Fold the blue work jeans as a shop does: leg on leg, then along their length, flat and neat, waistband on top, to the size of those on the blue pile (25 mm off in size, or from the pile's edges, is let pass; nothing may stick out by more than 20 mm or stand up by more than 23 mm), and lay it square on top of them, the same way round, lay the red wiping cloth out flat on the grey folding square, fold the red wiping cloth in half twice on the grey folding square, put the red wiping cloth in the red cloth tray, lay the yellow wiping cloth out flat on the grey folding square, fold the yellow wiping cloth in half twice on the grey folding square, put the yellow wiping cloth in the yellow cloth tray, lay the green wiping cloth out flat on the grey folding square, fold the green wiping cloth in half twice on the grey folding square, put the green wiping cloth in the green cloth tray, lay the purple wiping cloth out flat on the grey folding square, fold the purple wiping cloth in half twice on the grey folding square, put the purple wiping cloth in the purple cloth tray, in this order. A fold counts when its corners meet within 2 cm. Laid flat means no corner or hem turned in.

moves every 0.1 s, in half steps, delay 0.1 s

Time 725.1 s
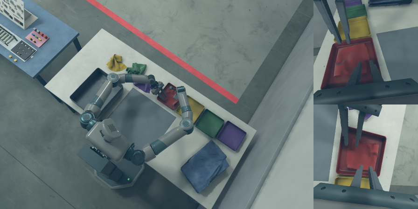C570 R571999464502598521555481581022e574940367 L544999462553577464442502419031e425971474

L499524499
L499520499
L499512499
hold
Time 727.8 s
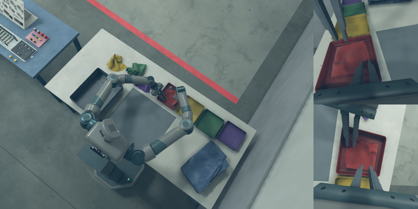C570 R571999464502598521555481581022e574940367 L543999461554576465442503418017e424973474

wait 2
R494500492499500504496
R487502485496500507491
R478506474496500513500
R470510465495502517496
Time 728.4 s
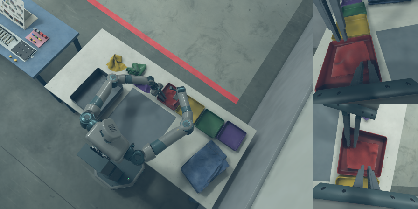C570 R570999463500598520556483581013e575940366 L543999461554576465442503418017e424973474

R463514455494502522500
R458518451491502524500
R459520449491500524500
R465522452493500523493e513524480
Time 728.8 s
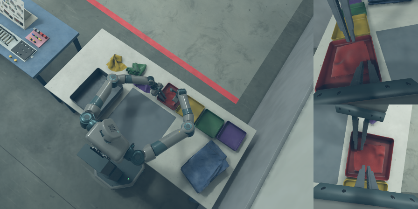C570 R565999457489598517558492581008e577943362 L543999461554576465442503418017e424973474

R474522460
R482524470496500510500
R490526478
R498526485
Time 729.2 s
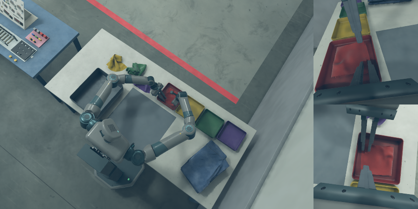C570 R561999451481597514558499581000e579945358 L543999461554577465442503418017e424973474

R504526487
R506526487
R506526487
R508526488
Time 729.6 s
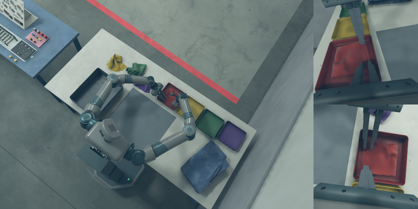C570 R562999449480597514558500581000e580948357 L543999461554576465442503418017e424973474

R508524488
R509522490
R505518491
R504514493
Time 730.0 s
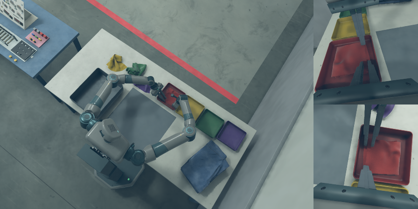C570 R563999447480597514558500581000e581950356 L543999461554577465442503418017e424973474

R501512496
R503510497
hold
R497502500
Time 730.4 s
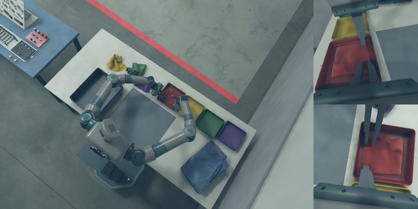C570 R564999446480597514558500581000e581952355 L543999461554577465442503418017e424973474

R493500502
R490500505
R489500506
R488498508
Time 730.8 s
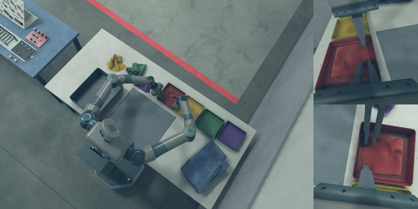C570 R563999447480597514558500581000e581952356 L543999461554577465442503418017e424973474

R488498508
R488498508
R490496508
R493492505
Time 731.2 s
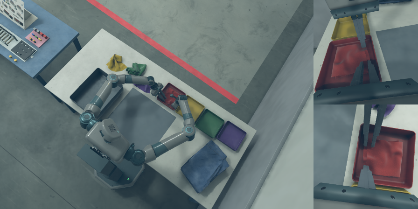C570 R562999448480597514558500581000e580952357 L543999461554577465442503418017e424973474

R494480503
R497466500e499480504
R499454499
R501444496
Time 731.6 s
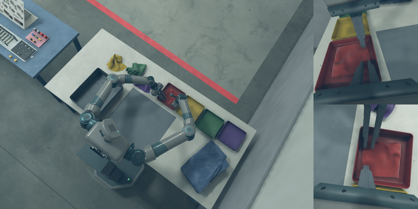C570 R561999449480597514558500581000e580951357 L543999461554577465442503418017e424972474

R502436491
R508428488
R509430487
R509442487
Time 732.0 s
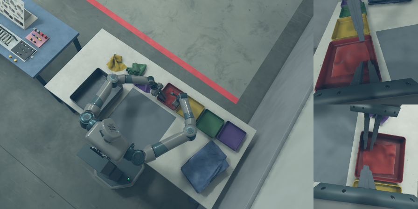C570 R562999448480597514558500581000e581946356 L543999461554577465442503418017e424972474

R507460490
R503478494
hold
hold
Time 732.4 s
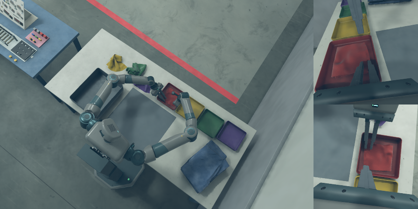C570 R563999446480597514558500581000e582942353 L543999461554577465442503418017e424972474

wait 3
R497498500
hold
R496498502
hold
R497498500
hold
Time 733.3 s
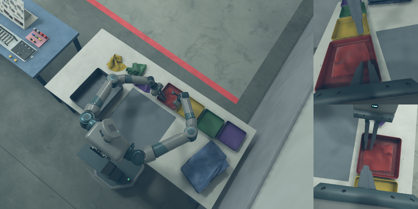C570 R563999447480597514558500581000e582942353 L543999461554577465442503418017e424972474

hold
L496500499
L496494499
L494484500
L494474500500500500505
L494464500
L494458500500500500506
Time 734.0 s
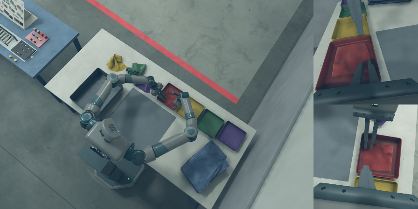C570 R563999447480597514558500581000e582942353 L543999461554577465442503419019e424971474

L492454500502500504500
L490452502503500508506
L489448503503500511500
L487448505505500513506e519448503
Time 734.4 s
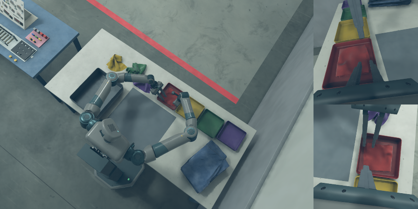C570 R563999447480597514558500581000e582942353 L542999462552578465442503418031e423967476

L489456503505500513500
L490466502505500513500
L493478502
hold
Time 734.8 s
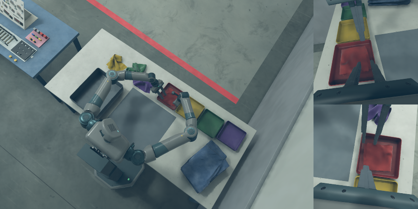C570 R563999447480597514558500581000e582942353 L540999462547582467442501418037e424959476

hold
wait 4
L496498499
hold
hold
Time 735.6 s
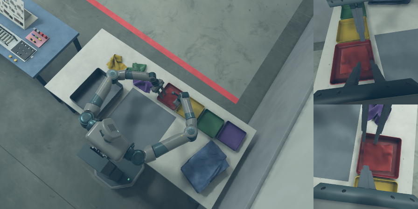C570 R563999447480597514558500581000e582942353 L540999463545583468442500418037e425958476

hold
hold
R490500499501500501514 L496498496500500500508
R482502499503500503512 L491498492499500499515
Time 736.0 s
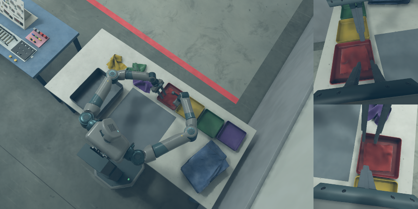C570 R563999447480597514558500581000e582942353 L540999463545583468442500418037e425958476

R465506500503500506500 L487500488
R451508504503500508504 L479502484497500497508
R436512504503500511500 L474506479496500499500
R427514506505502513506 L471508476496500499508
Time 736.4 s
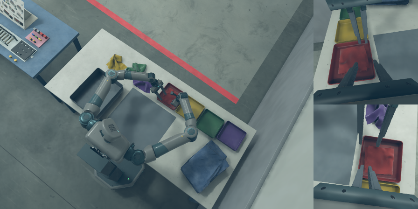C570 R558999447477596516558501581017e582943353 L538999461546582467442500418060e423958477

R422514508505502513500 L469510475496500499500
R422516505505500513505 L472512474496500499508
R428518508505500513500e492520515 L472514477
R438522508505500510500 L476516481
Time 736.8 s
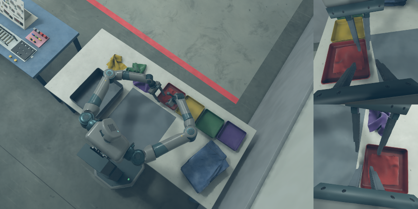C570 R547999448471594518559503581028e582947354 L534999457547581465442498418076e419960478

R451526512 L484520488497500500500
R461532513 L491526492
R471540514 L496536496
R477546514501500501505 L498542496500500500506e510526492
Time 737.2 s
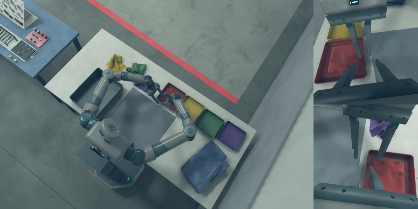C570 R539999450468593519559503581028e580949356 L532999456547581464442497418076e416962479

R481544512 L498544496
R486536509500500500497 L498536496
R492522506 L500522497500500500497
R494510503
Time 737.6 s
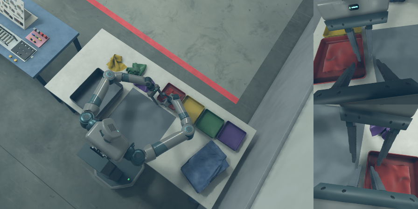C570 R537999452467593520559503581030e579954359 L532999455546581464442497418082e417966478

hold
hold
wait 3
R500500497 L499502499
R503504497 L499506499
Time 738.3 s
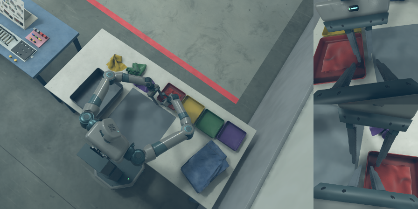C570 R536999453468593519559503581030e578955360 L532999455546581464442497418079e417967477

R504508496 L499510499
R507512495 L500512500
R507512495 L500514500
R507510495 L499512499
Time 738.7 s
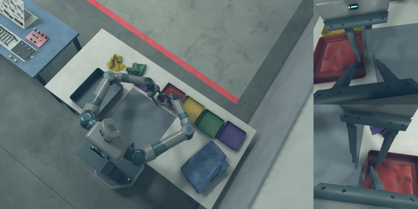C570 R537999452468593519559504581030e578956360 L532999455546581464442497418079e417968477

R504506496 L499508499
L497506497
L497506494
L495504493
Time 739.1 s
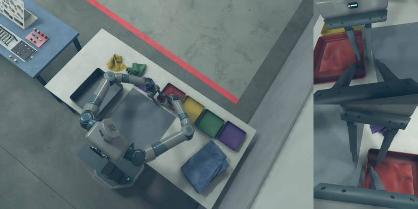C570 R538999452468592520559503581030e578956359 L532999455547581464442497418079e418969477

L492504490
R499504499 L492504488
L492504488
L494504489
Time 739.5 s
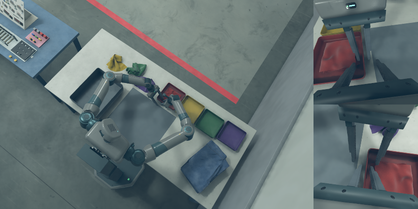C570 R538999452468592520559503581030e578956359 L532999454547581464442498418079e417969477

L494504492
R497504500
L494504495
hold
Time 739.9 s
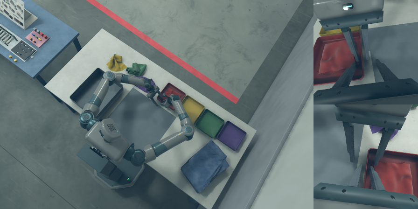C570 R538999452468592520559503581030e578956359 L531999453547581465442498418079e417968477

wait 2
R499496499
R499488499
R500476497
R500464497
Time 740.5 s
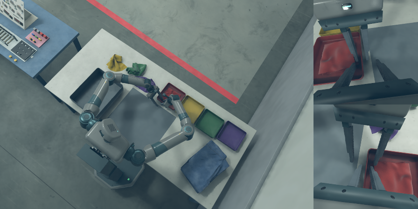C570 R538999452468593520559503581030e578956359 L531999453547581465442498418079e416968477

R501458496 L497500497
R503456494e504476498 L497494497
R505456491 L496484496e506488503
R509454490 L496472499
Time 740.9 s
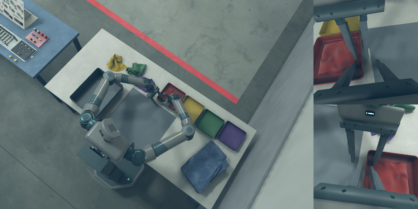C570 R538999452468593520559503581030e579953358 L531999453547581464442497418079e416968477

R512450487 L497460500
R513450482 L499454501
R519450476 L507448504501500501500
R523452469 L513442509506500503500
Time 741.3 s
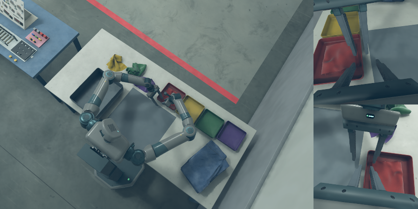C570 R540999450468593520559503581030e581949356 L531999453546581464442497418079e416965478

R528452463 L522438515507502504500
R526454459 L525434520510502504500e537450496
R525462463 L524442519509500505500
R517470469 L518452516507500504500
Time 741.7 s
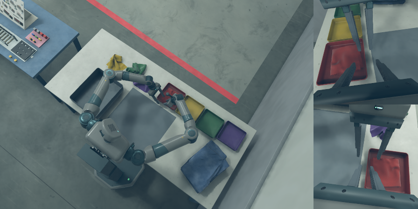C570 R544999445468593520559503581030e583945350 L534999455545583466442498419079e419959478

R512480481 L509472511506500503500
R504488490
hold
hold
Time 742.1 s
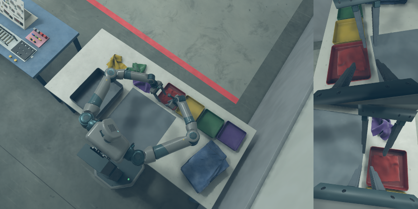C570 R547999442468593520559503581030e585944346 L536999457543585469442500419079e422954478

hold
hold
R494502503501500501505 L502498507506498500483
R493506510504500501504 L505498518511496497467
R488510519507500501500e495510514 L513498536521494495500
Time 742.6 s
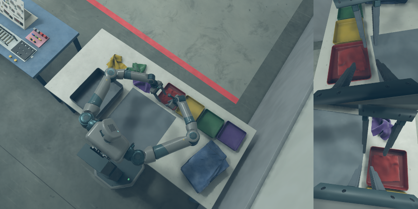C570 R547999442468593520559503581036e585944346 L536999458543585470442501419064e423953478

R484516529510500501500 L521500554529492492483
R479522538513500501500 L527498571538490491500
R475528542514500502505 L531500579542488490484
R471532544514500502500 L533498582539488490500e524476492
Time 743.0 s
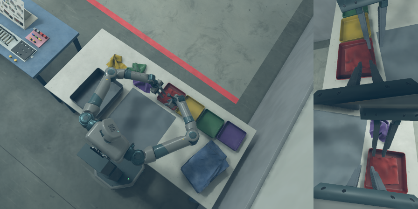C570 R545999445467591524559500581034e584945347 L539999465547587483445514417029e424950478

R469536542511500502504 L533500576536490490494
R466536537 L531504564527494492500
R465538533506500500500 L529508554518496495500
R462542530e479524541 L526524546
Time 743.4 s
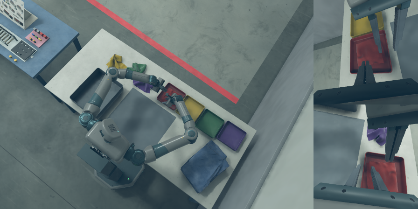C570 R541999452465589529559496581040e583950351 L545999477552585502451532419003e427947477

R460546529 L525540541504498498495
R460550526 L521554536
R463550523 L518560530
R468542517 L514554523
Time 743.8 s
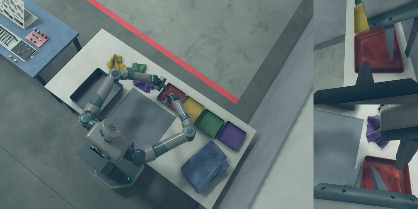C570 R535999457466589530558495581040e580954357 L549999484553585506452536420000e431952475

R475532512 L508542515e525534485
L503526508
L500512503
R494502500
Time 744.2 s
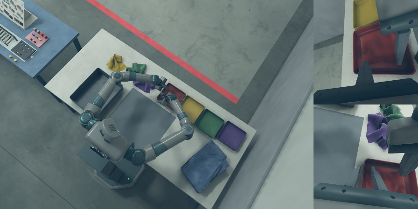C570 R531999460466589530558495581040e577957361 L551999487553585506452536420000e434957473

hold
hold
R499498499
hold
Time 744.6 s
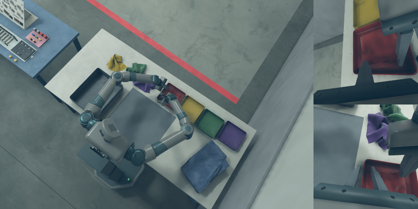C570 R531999460466589530559495581040e577957361 L552999488553585506452536420000e434957472

R499500499 L498502496
R499504499 L498510496
R499508499 L497520494
R497510500 L497528494
R497510500 L497528494
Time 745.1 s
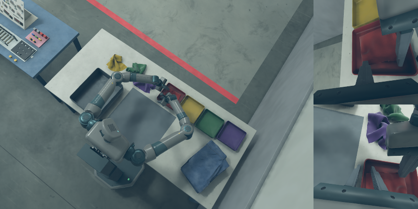C570 R531999460466589530558495581040e577958361 L552999487553585506452536420000e434958472

R497508500 L498522496
R499506499 L499512499
L500504500
R499502499 L500504503
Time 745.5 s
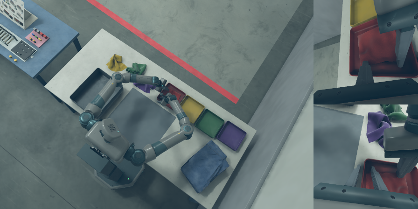C570 R531999460466589531559495581040e577959361 L552999487553584506452536420000e435961472

L502504507
L502504510
L503504511
L503504511
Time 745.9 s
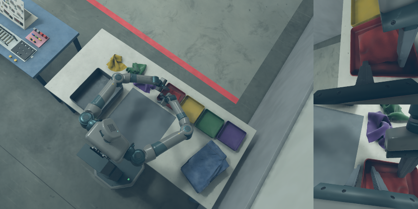C570 R531999460466589531559494581040e577959361 L552999488553584506452536420000e435961471

L503506511
L503506508
hold
L500504503
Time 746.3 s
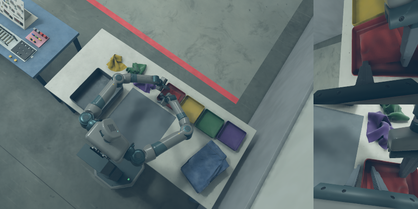C570 R531999460466589531559494581040e577959361 L553999489553584506452536420000e437962470

hold
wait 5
L499506501
hold
L500506506
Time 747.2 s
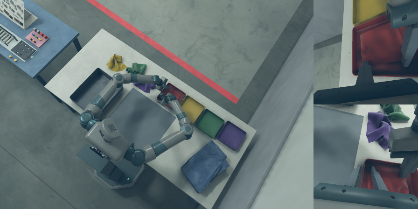C570 R531999460466589531559494581040e577959361 L554999490553584506452536420000e437962470

L502506507
L502504507
L500504506
L500500503
